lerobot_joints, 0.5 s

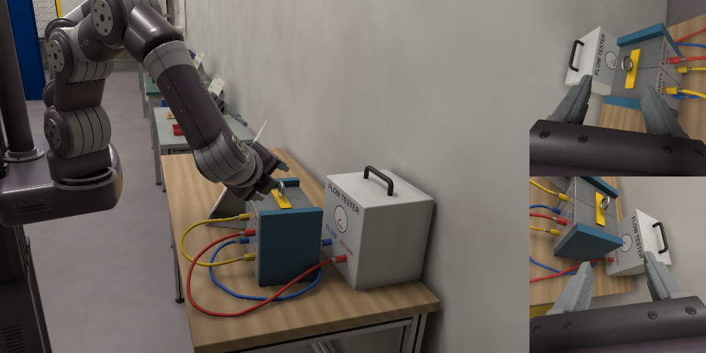R joints 64 19 34 88 -119 -75 159, 379 -417 358, 67 56 -49, 64 -11 76, 66. L joints -16 9 33 111 -61 -44 147, 449 -65 356, 44 -76 -49, -65 11 -75, 66. Torso joints 855. Base. Camera 17 -1109 674, 42 83 -37, 90 -45 2
{"right_j1.pos": 63.6, "right_j2.pos": 18.7, "right_j3.pos": 34.4, "right_j4.pos": 88.3, "right_j5.pos": -118.8, "right_j6.pos": -75.3, "right_j7.pos": 158.9, "right_grip.pos": 70, "left_j1.pos": -16.0, "left_j2.pos": 8.8, "left_j3.pos": 33.4, "left_j4.pos": 111.1, "left_j5.pos": -60.8, "left_j6.pos": -44.0, "left_j7.pos": 147.2, "left_grip.pos": 70, "t1.pos": 855.2, "forward.pos": 0.0, "left.pos": 0.0, "turn_left.pos": 0.0}

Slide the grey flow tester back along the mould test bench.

{"right_j1.pos": 63.8, "right_j2.pos": 18.5, "right_j3.pos": 34.5, "right_j4.pos": 88.5, "right_j5.pos": -118.9, "right_j6.pos": -75.4, "right_j7.pos": 158.8, "right_grip.pos": 70, "left_j1.pos": -15.9, "left_j2.pos": 8.5, "left_j3.pos": 33.4, "left_j4.pos": 111.4, "left_j5.pos": -60.8, "left_j6.pos": -44.1, "left_j7.pos": 147.1, "left_grip.pos": 70, "t1.pos": 855.3, "forward.pos": 0.0, "left.pos": -0.2, "turn_left.pos": 0.0}
